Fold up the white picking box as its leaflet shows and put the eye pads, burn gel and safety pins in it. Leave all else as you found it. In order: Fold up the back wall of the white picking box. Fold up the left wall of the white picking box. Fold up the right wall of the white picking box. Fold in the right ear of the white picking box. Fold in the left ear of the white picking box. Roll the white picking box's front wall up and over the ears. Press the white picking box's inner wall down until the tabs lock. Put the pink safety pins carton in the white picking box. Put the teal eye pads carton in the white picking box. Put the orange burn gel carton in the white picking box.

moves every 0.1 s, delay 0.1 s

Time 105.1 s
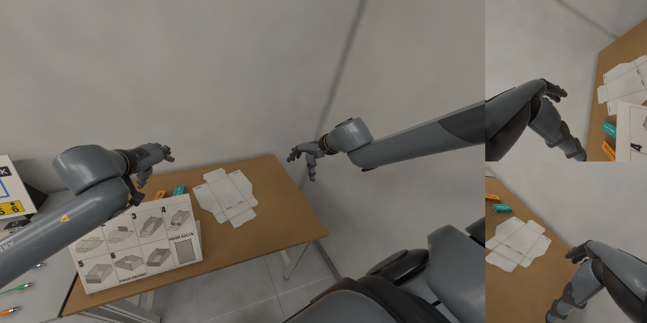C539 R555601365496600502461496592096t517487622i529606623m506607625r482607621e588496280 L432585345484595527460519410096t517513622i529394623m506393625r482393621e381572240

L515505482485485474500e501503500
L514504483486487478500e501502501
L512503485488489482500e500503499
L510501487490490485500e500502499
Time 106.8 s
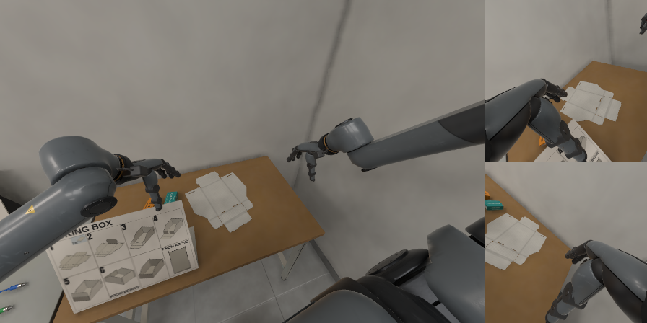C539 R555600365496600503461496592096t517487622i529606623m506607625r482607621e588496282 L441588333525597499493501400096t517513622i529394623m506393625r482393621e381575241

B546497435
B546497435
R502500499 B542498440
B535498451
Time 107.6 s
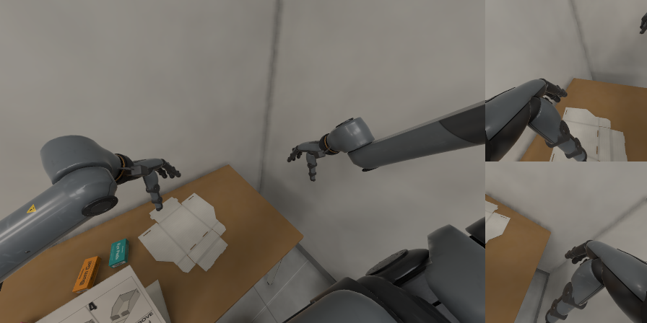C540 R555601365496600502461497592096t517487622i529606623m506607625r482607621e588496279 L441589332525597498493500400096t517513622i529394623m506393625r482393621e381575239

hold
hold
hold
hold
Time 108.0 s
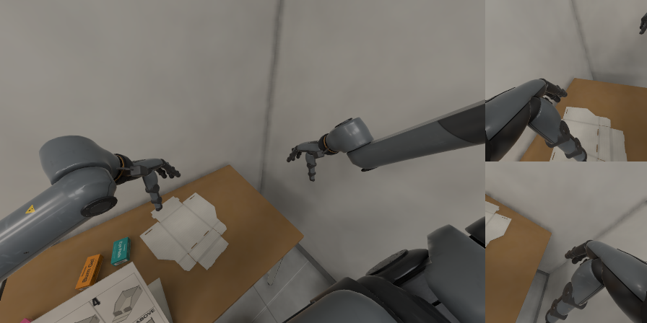C539 R555600365496600502461496592096t517487622i529606623m506607625r482607621e588496281 L441588332525597499493501400096t517513622i529394623m506393625r482393621e381575240

hold
hold
hold
hold
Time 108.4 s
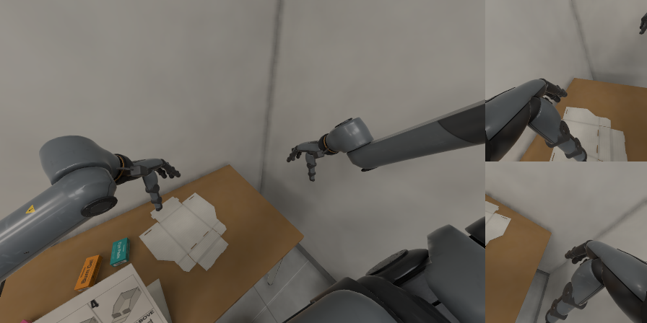C539 R555601365496600502461496592096t517487622i529606623m506607625r482607621e588496281 L441588332525597499493500400096t517513622i529394623m506393625r482393621e381575240

hold
Lm500512501r501506501
Lm500543489r503532498
Li500501500m500558465r505561475
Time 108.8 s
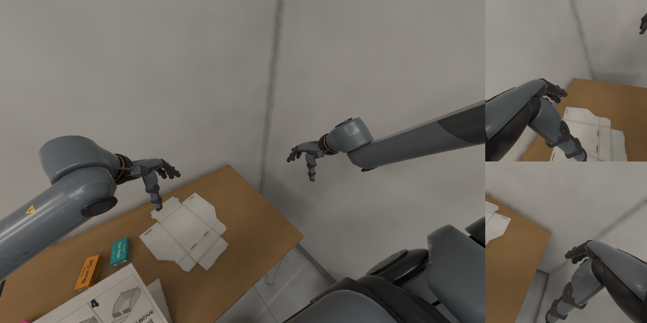C539 R555601365496600502461497592096t517487622i529606623m506607625r482607621e588496280 L441589332525597499493500400094t517513622i529394623m506411624r483404622e381575240

Lm500544456r504555454
Lm500520466r502531450
hold
Lm500502493
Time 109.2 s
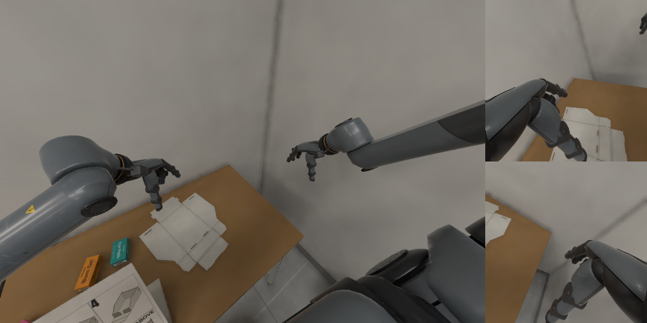C539 R555601365496600502461496592096t517487622i529606623m506607625r482607621e588496281 L441588332525597499493500400071t517513622i529395624m506456580r487460570e381575240

Lm500501495r500500497
hold
Rm500488501r501494501
Rm500457489r503467498
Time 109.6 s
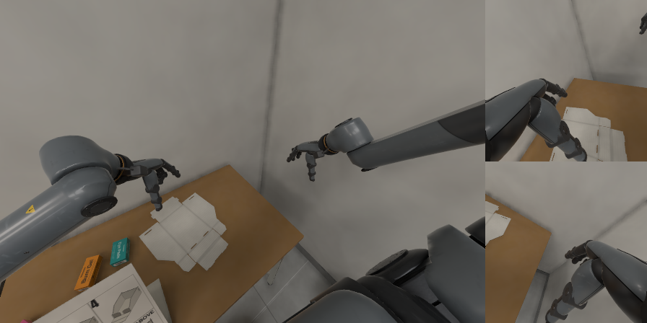C539 R555601365496600502461496592096t517487622i529606623m506599625r482603622e588496280 L441589332525597499493500400071t517513622i529395624m506456575r487460567e381575240

Ri500499500m500442465r505439475
Rm500456456r504445454
Rm500480466r502470451
Rr500492473
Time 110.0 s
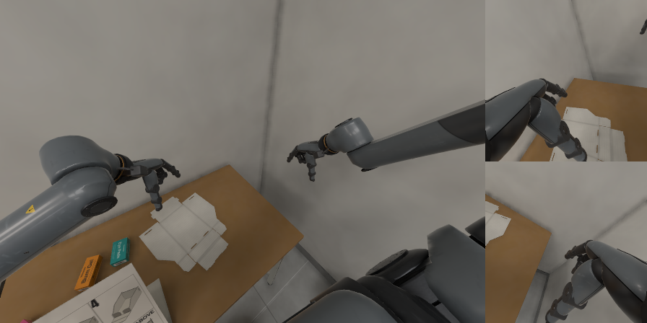C539 R555601365496600502461496592071t517487622i529605624m506546583r487541579e588496280 L441589332525597499493500400071t517513622i529395624m506456575r487460567e381575240

Rm500498493
Rm500499495r500500495
R498510499m500500497
R493532496500499500500
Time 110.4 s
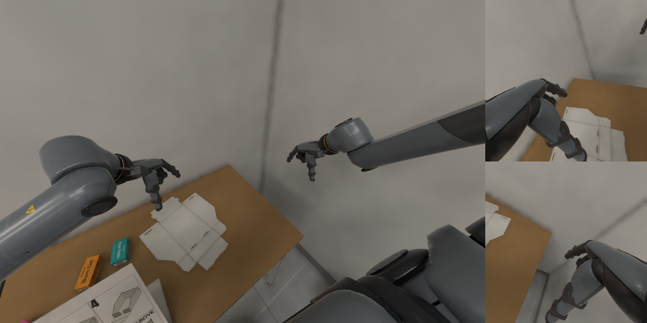C539 R555602365496600502461496592071t517487622i529605624m506544575r487540567e590497281 L441588332525597499493500400071t517513622i529395624m506456575r487460567e382575240

R488548494
R486554493500499500500
R485553492500498500500
R484549493
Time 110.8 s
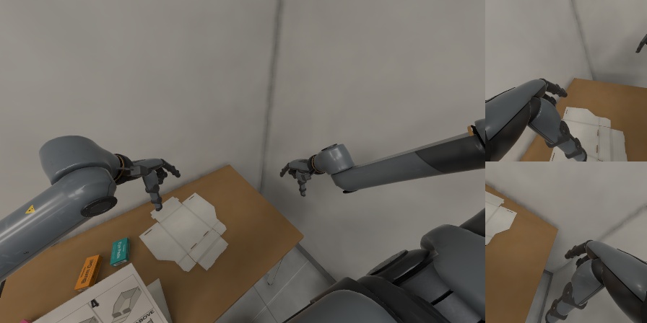C539 R549625362496600502458497591071t517487622i529605624m506544575r487540567e604518291 L441588332525597499493500400071t517513622i529395624m506456575r487460567e381575239

R481544494501499500500
R476540493501498500500
R472536494501498500500
R467531495500497500500
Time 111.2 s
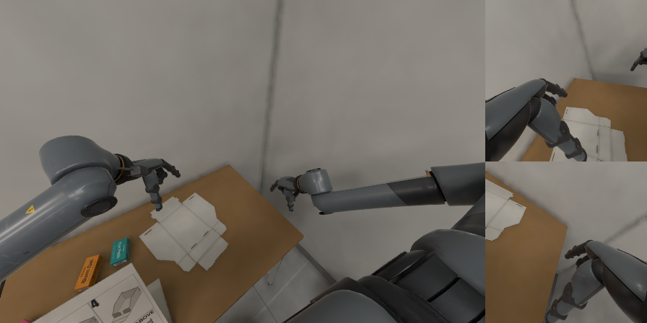C539 R539643359496600502456496590071t517487622i529605624m506544575r487540567e613547295 L441588332525597499493500400071t517513622i529395624m506456575r487460567e381575240

R462526496500495501500
R459522496501493501500
R457518496501493500500
R453515496501494500500
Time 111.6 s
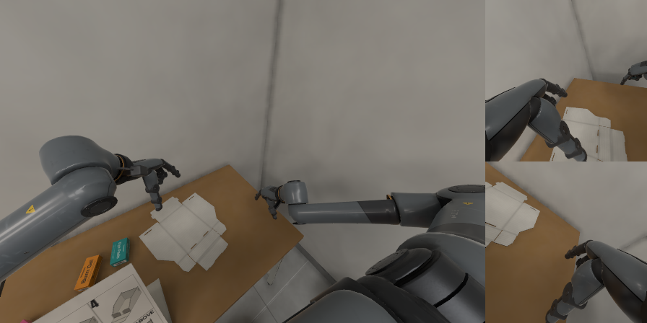C539 R522653357495600502448496585071t517487622i529605624m506544575r487540567e608570300 L441588332525597499493500400071t517513622i529395624m506456575r487460567e381575240

R450513496500494500500e474538517
R449511496500493501500e471532518
R447510497501493501500e468530517
R446511498501494500500
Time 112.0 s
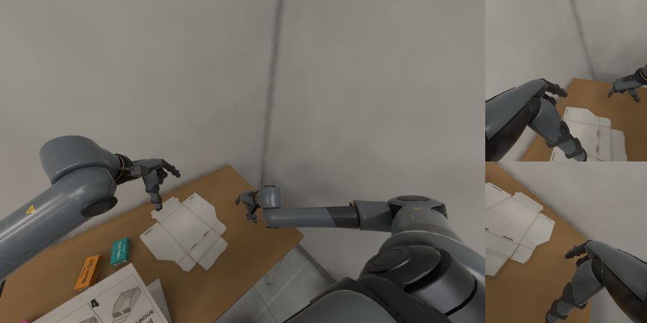C539 R499659356495600502440495580071t517487622i529605624m506544575r487540567e595586307 L441589332525597499493500400071t517513622i529395624m506456575r487460567e381575240

R447510498500494500500
R448508497500494501500
R449508496501493501500
R449511496501493501500
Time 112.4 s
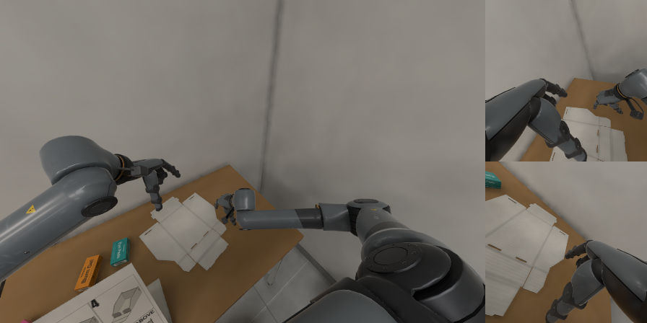C539 R476663355495600502432495573071t517487622i529605624m506544575r487540567e577596313 L441589332525597499493500400071t517513622i529395624m506456575r487460567e381575240

R448512497501494501500e455513510
R447511497501494501500
R448511497500494501500
R452514496500494500500
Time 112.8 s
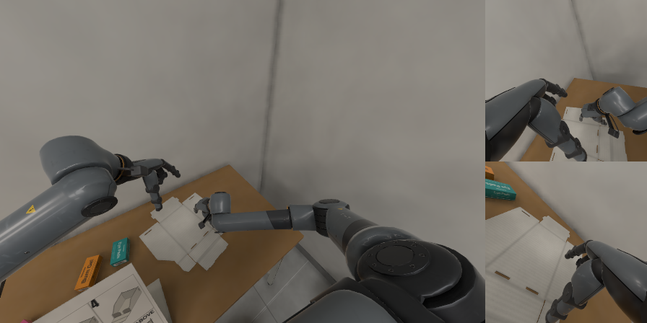C539 R453669353494600501425495566071t517487622i529605624m506544575r487540567e557601316 L441589332525597499493500400071t517513622i529395624m506456575r487460567e381575240

R462519497501495501500
R478528498501497501500
R492527499
R499515500
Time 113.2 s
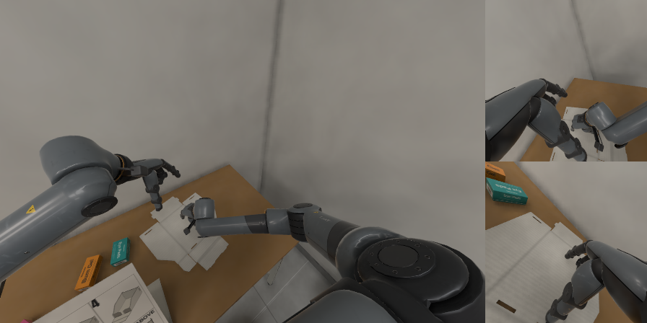C539 R442680352494600502422494562071t517487622i529605624m506544575r487540567e543604314 L441589332525597499493500400071t517513622i529395624m506456575r487460567e382575240

hold
hold
hold
R506508501
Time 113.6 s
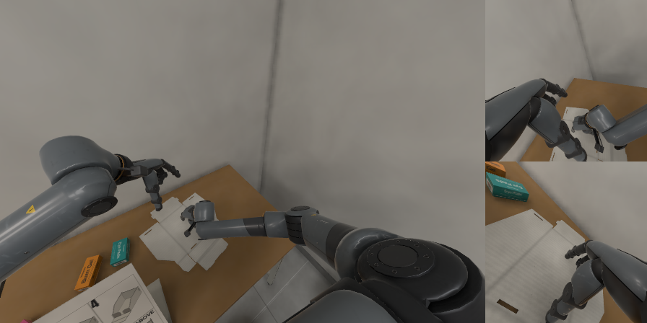C539 R442680352494600502422494563071t517487622i529605624m506544575r487540567e543605313 L441589332525597499493500400071t517513622i529395624m506456575r487460567e381575240

R510515501
R508515501
R504510501500500501500
R506505500
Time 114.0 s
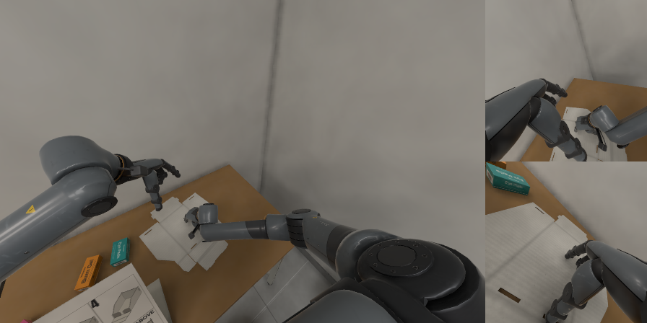C539 R444685353493600502422493563071t517486622i529605624m506544575r487540567e543607312 L441589332525597499493500400071t517513622i529395624m506456575r487460567e381575240

R513503499500501500500e513500501
R522503498e522500501
R530503497500501500500
R536502496500502500500
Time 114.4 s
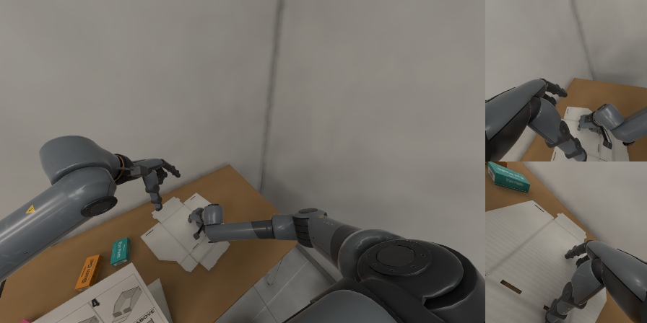C539 R454685352493600502423494564071t517487622i529605624m506544575r487540567e552606312 L441588332525597499493500400071t517513622i529395624m506456575r487460567e382575240

R535502496t499500500
R522502497501501500500
hold
hold
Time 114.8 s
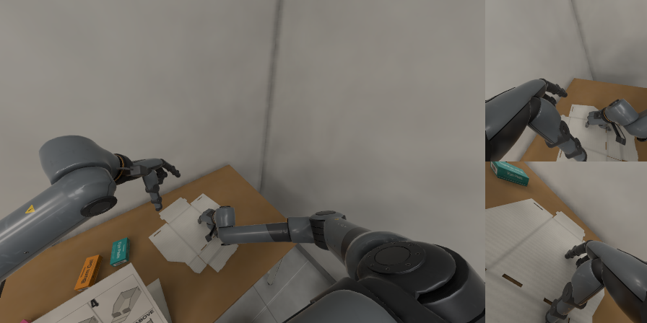C539 R461685351494600502424494565070t517487622i529605624m506544575r487540567e560606311 L441588332525597499493500400071t517513622i529395624m506456575r487460567e381575240

hold
hold
R502503501499500500500
R502504501 L502503500t500497501i500504502
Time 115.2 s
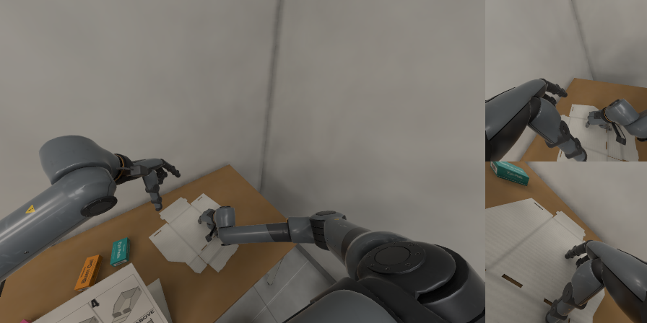C539 R461685351494600501424495565071t517487622i529605623m506544575r487540567e560606311 L441588332525597499493501400071t517513622i529395624m506456575r487460567e381575240

R506504500 L509519499i499506502
R514503499500501500500 L516536498t500490503i499515503m500500498r500500498
R524503499 L521543499t500496501i500505500m500499500r500500499
R533503498500502500500 L525544499t500495500i500502499m500500501
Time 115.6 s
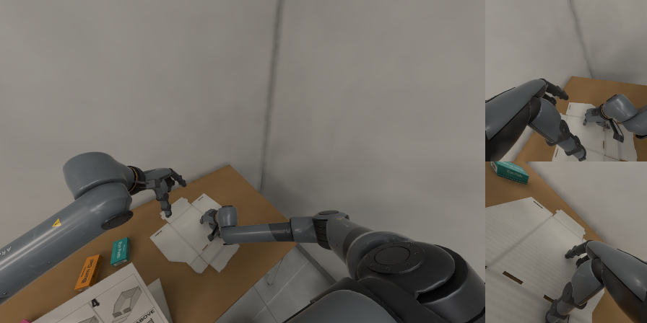C539 R467685351494600501425495566071t517487622i529605623m506544575r487540567e565605310 L448601332525597498493500400058t517506624i528407626m506456574r487460566e384581240

R537503496501502500500 L525544498t500497500i500500499r500500501
R539503495501502500500e532494490 L524543497t500494500i500503500
R540503494500502500500e533491490 L523543497i500505500
R542503494500503500500t499500500e533490487 L522543498i500504499
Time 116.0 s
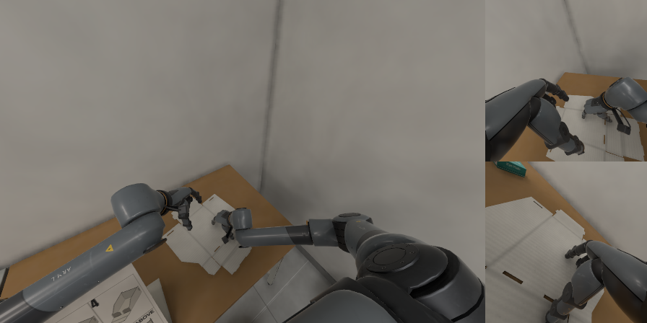C539 R484685348494600502427495569071t517487622i529605623m506544575r487540567e578603307 L459623331525597498493500400051t517500624i528409625m506456575r487460567e390591240

R544503495 L522542498500499500500t500497499i500504497
R545503495500502500500 L523541497t500497498
R545504495500503500500i500498500 L523542496t500496497i500501498
R544504494500503500500i500497501 L522543496t500492501i500508499m500500499r500500499
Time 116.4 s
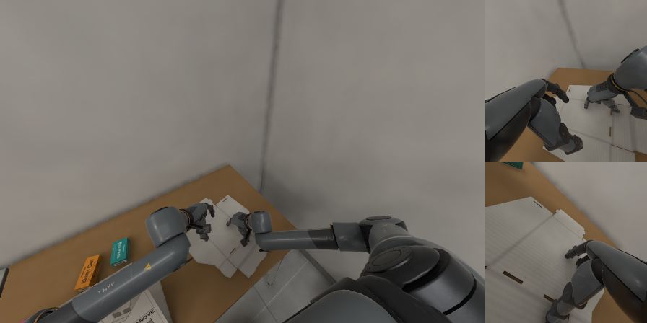C539 R500685347494600502430495571071t517487622i529605623m506544575r487540567e592597300 L468640329525597498494500400045t517496622i527412622m506456575r487460567e397601239

R542504494500502500500i500496501 L522543496t499500500i500500499m500499500r500501500e517518497
R539504495500502500500t499500500i499495502 L522544497t499501499i500498500r500500501e518517498
R534504495i499494502 L521543498r500500501e520517498
R528504496501501500500i499493502 L520539499t500501498e520515498
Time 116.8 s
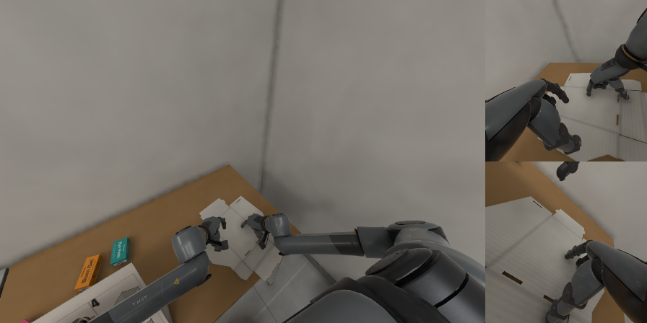C539 R516685344494600502432495573070t517487622i529603624m506544575r487540567e602591294 L477659328525597498494500400044t517495621i527413622m506456575r487460567e406609239

R518504498i499492502 L512523500m500501500e513509499
R508504499500501500500 L504508500e504503499
Ri499493502
hold
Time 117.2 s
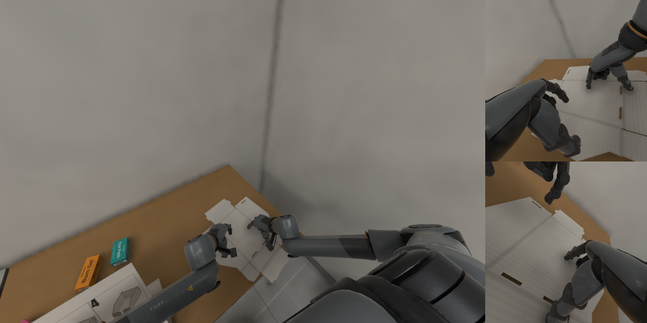C539 R520685344494600502433494574070t516485621i528600625m506544575r487540567e604590292 L481665328525597499494500400044t517495620i527412622m506456575r487460567e409611239

R502504499t500503501i499493501
hold
Rt500504501 L500500501
hold
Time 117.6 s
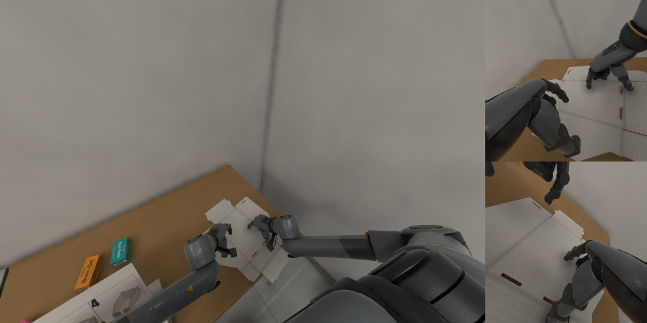C539 R520685344493600502433494574070t516485621i528599625m506544575r487540567e604590292 L480665328525597499494500400044t517495620i527412622m506457575r487460567e409611239

Rt501504502
Rt501505502i499493502 L500500501
Ri499492502
Rt501505502i499491502
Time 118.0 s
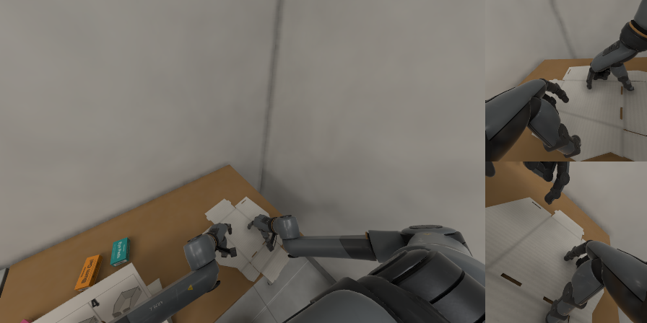C539 R520685344493600503433494574068t516486621i528599625m506544575r487540567e604590292 L480665328525597499494500400044t517495620i527412622m506457575r487460567e409611239

hold
Rt501505502
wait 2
Rt501506502
R502502499
R502494499
R498486503t501507502i499492501
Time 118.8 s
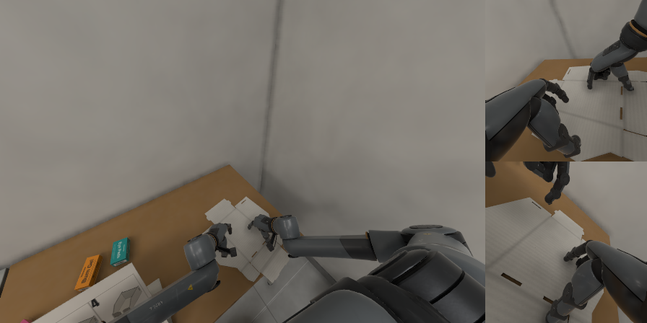C539 R520684344494600502433494574061t517490623i528592627m506544575r487540567e604589292 L480665328525597499494500400044t517495620i527412622m506457575r487460567e409611239

R488478516499502499500t500502501i500502500
R479478528498505498500t500505500i501504499
R475485537497509498500t499508502i500501500m500500499
R473493539496511497500t499500500i501506498m500500499 L500501502
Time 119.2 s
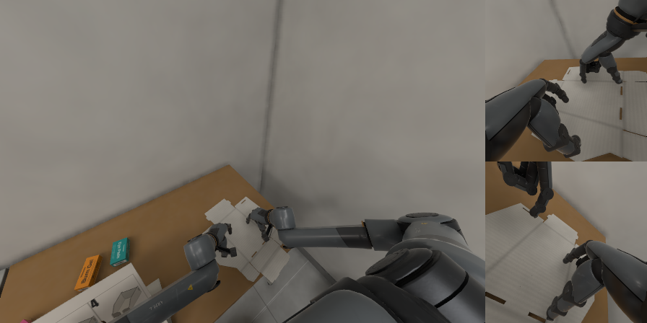C539 R513676354496600500438498579055t517496624i528593626m506544575r487540567e599587302 L480665328525597499494500400044t517495620i527412622m506457575r487460567e409611239

R472496538496512497500t500502499i500501498m500499500e466511529 L504505505500499500500
R471498535496513497500t500505499i499495497m500500501e463511526 L509509507
R467499532496513497500t500509496i499490494 L512510507
R462500527497512497500t500509491i499487487 L511509507
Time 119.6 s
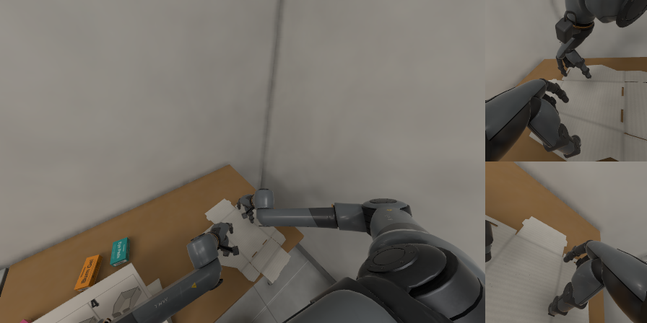C539 R501675367499600494453505588050t517501624i528591624m506544575r487540567e582593313 L483667330525597499495500400044t517495620i527412622m506457575r487460567e413613241

R458501520498511498500t500511485i499492490 L510510507500499500500
R455502514498510499500t501511487i500495491 L509511506
R452503509498510499500t500505493i500496495 L508511505
R451504506499510499500t500504497i500496497 L507511505
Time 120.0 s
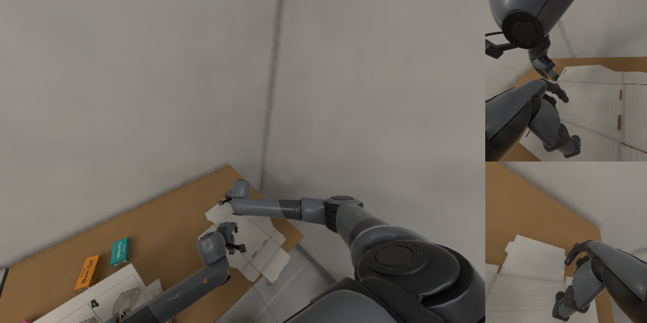C539 R479676376501599488470511595029t518515609i527578610m506544575r487540567e560599318 L488673334525597499496500400044t517495620i527412622m506457575r487460567e419614243

R452506506499510499500t500503499i500496499 L506512504
R459509506499509499500t500504499i500495500e446500501 L504512502
R473516504499506500500t500505500i500495500e459499498 L502512500
R488519503t500504500 L500510500
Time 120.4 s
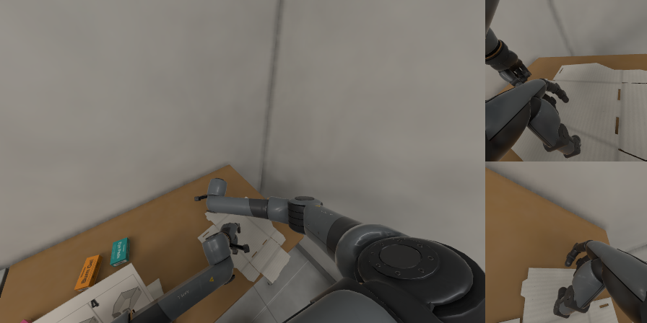C539 R462680378501599485482515597022t517519608i526572609m506544575r487540567e538599318 L490678335525597499496500400044t517495620i527412622m506457575r487460567e422615244

R497512502501501500500t500501500i500498499m500500499
Rt500506498i499492497m500500497r500500498 L501501500
R500500500t500501500i500499500m500500499r500500501
Rt500504499i500496499r500500499
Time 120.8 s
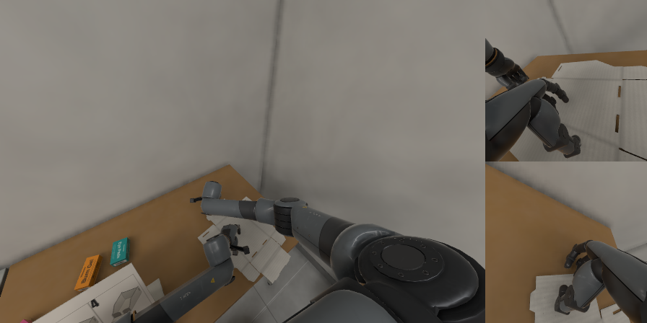C539 R460683378500599486483514598014t517524607i526567607m506544573r487540566e533600317 L489679335525597499496500400044t517495620i527412622m506457575r487460567e422616244

Rt500498501i500504502m500500502r500500501
Ri500503501m500500501
L500500499
hold
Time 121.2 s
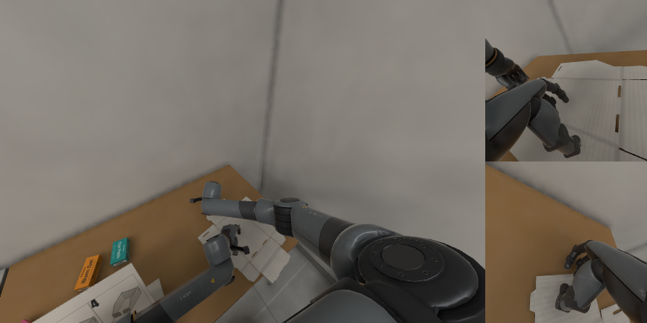C539 R460684378500599486483514598017t517523608i526570609m506544575r487540566e534600317 L490679335525597499496500400044t517495620i527412622m506457575r487460567e423616244

hold
hold
R501509499 L500507500
R502517499 L500514500
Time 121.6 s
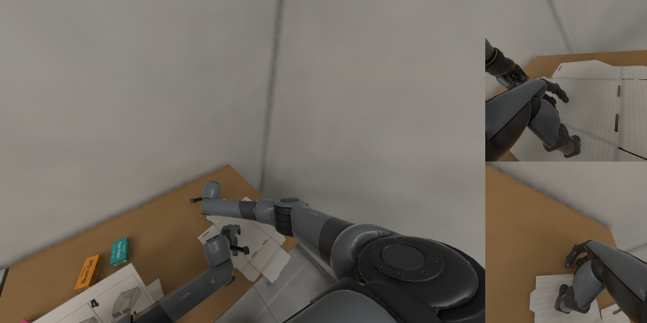C539 R460685378500599486483514598018t517522608i526570609m506544575r487540567e533600316 L489680335525597499496500400044t517495620i527412622m506457575r487460567e423616244

R504514496 L501518500
R505506494 L501518500e507502500
R508504493 L501512499e504501501
R508504494 L500513499500499500500e503502498
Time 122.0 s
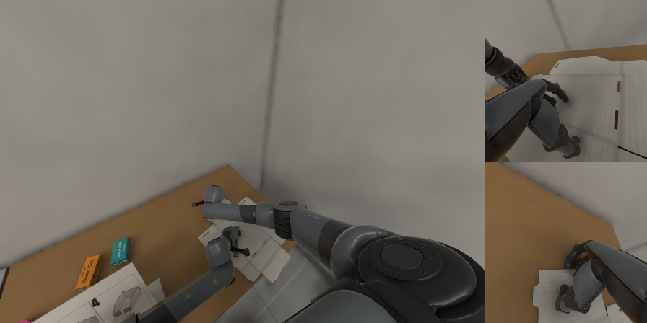C539 R462688377500599487483513598019t517522608i526573609m506544575r487540567e535602316 L490685336525597498495500400044t516495620i527412622m506457575r487460567e425616246

R507503497
R506502499i500495500 L499512500
R505500500i500494499 Lt502500501
R505499500i499493499
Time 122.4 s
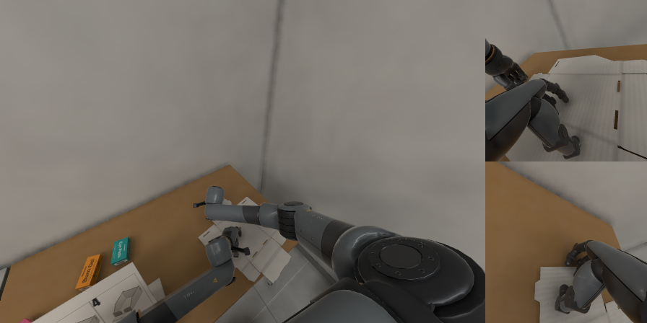C539 R463687376500599487483513598021t517522608i527576610m506544575r487540567e537602316 L491685336525597497495499400044t516495620i527413622m506457575r487460567e425616246

R505496499i499491498 L499512499
R504493499
R505489498i499489497
R506486496i499489496
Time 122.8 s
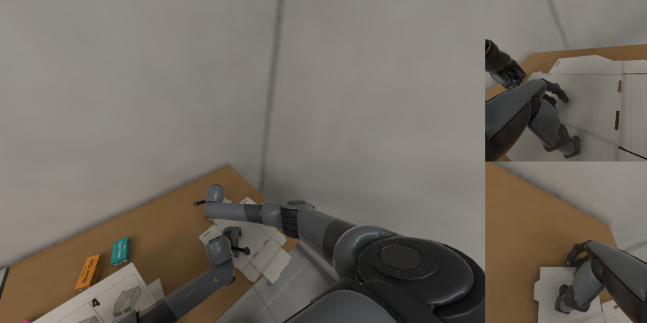C539 R464683376500599487483513598021t517522608i527575611m506544575r487540567e540602317 L491685336525597497495498400045t517496621i527413622m506457575r487460567e425616246

R508484494i499488496
R510484492i499487495 Lt501499501
R513484490
R513487489498499499500t500495500i500493497e522496503
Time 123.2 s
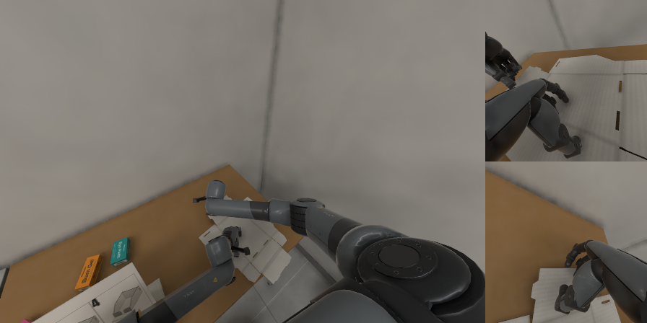C539 R467675374500599488483512598019t517522608i526571608m506544575r487540567e548601318 L491685336526597497495498400045t518496621i527413622m506457575r487460567e425616246

R503494499498492499500t500493500i500498498 Lt500498500
R492503511498485499500t500496500i500498500
R489511515499482500500t500494503i501506504 Lt500498499
R493519512500482500500t500492507i501513510 L497512500
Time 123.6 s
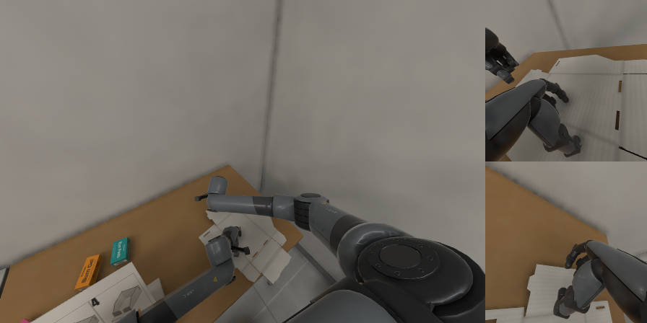C539 R465674376503599486465514593024t517516609i526570608m506544575r487540567e547598321 L490684336525597497495498400045t517495621i527412622m506457575r487460567e425616247

R500522508500482500500i501513509
R504519504500483501500i501509505
R504512503500490501500
Rt500499501 Lt500498500
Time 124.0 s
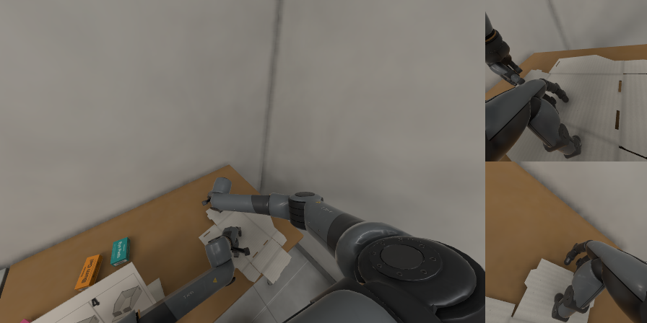C539 R466682378506599488445514582038t517509615i527583617m506544575r487540567e545598321 L490684336525597497495499400045t517496620i527412622m506457575r487460567e424616246

hold
R500501501
Lt500497500
R502502501 Lt499497500
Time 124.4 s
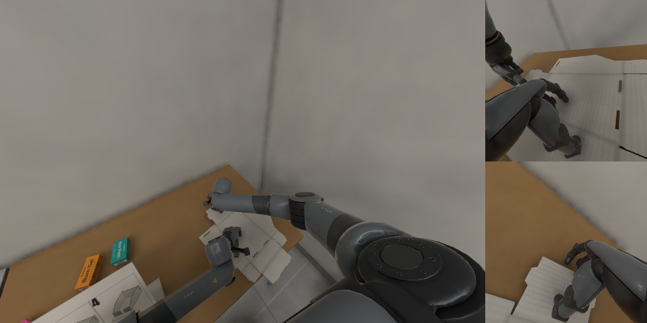C539 R467682378506599488445514582039t517508616i527584617m506544575r487540567e545598321 L490685336526597497495499400045t518495620i527412622m506457575r487460567e425616246

R507506499
R512509495500501500500 Li500501499
R512506493 L498512501
R510501493
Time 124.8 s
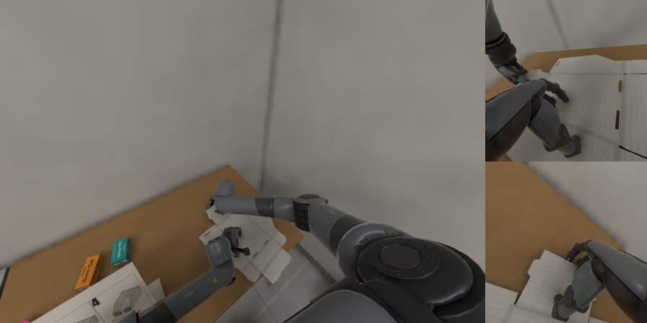C539 R471684376506599488446513583039t517508616i527584617m506544575r487540567e550599320 L490685336526597497495498400044t517495620i527413621m506457575r487460567e425616246

R509493496500496501500 Li500500501
R510486500501493503500
R513482502503489505500e529487505
R517481503504485506500
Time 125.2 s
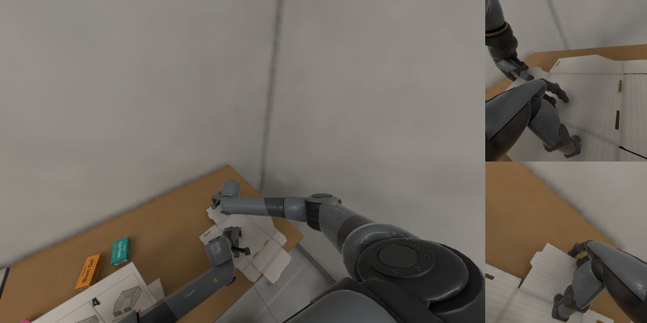C539 R476677375502600492435507575039t517508616i527585617m506544575r487540567e560596321 L491685336526597497495498400044t517495620i527413622m506457575r487460567e425616246

R519483502504484506500 Lt498497500
R518487500504484506500i500498500
R516491501503486505500 Li500499500
R514495502503489505500
